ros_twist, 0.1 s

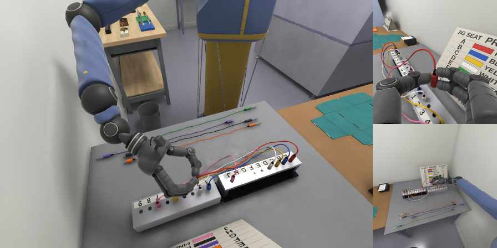R 956 -75 202, 22 88 -42, 97 -23 2, 7, tips 0 -17 159, 15 11 160, -15 15 161. Base. Camera 1154 -40 652, -66 -17 -73, -19 98 -5

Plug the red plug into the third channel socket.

twist: {linear: {x: 0.000, y: 0.001, z: -0.195}, angular: {x: 0.27, y: 0.01, z: 0.01}}
gripper: {position: 0.000}
thumb: {thumb_x: 0.000, thumb_y: 0.000, thumb_z: 0.000}
index: {index_x: 0.000, index_y: 0.000, index_z: 0.000}
middle: {middle_x: 0.000, middle_y: 0.000, middle_z: 0.000}
cmd_vel: {linear: {x: 0.000, y: 0.000}, angular: {z: 0.00}}
